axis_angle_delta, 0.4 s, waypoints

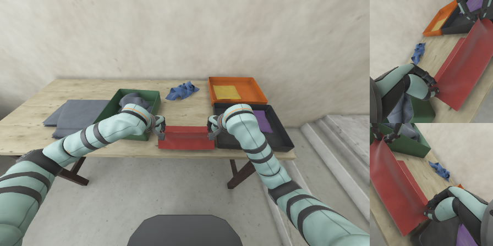R 479 -115 894, -1 0 -100, 97 26 -1, 0, tips 13 34 104, 18 45 105, 4 45 105. L 478 102 895, -1 0 -100, -96 27 1, 0, tips 13 -33 103, 18 -45 105, 3 -44 104. Base. Head 0 40. Camera 164 0 1327, 65 0 -76, 0 -100 0

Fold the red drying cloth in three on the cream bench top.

right position: 3.3 0.0 -0.6; rotation: -0.07 0.34 -0.94 6.1; thumb: 0.0 0.5 -0.2; index: -0.1 -0.5 -0.2; middle: 0.0 -0.1 0.0
left position: 3.3 0.0 -0.7; rotation: 0.07 0.31 0.95 6.5; thumb: 0.1 -0.5 -0.2; index: 0.0 0.5 -0.2; middle: 0.0 0.1 -0.1
base: 0.0 0.0 0.0
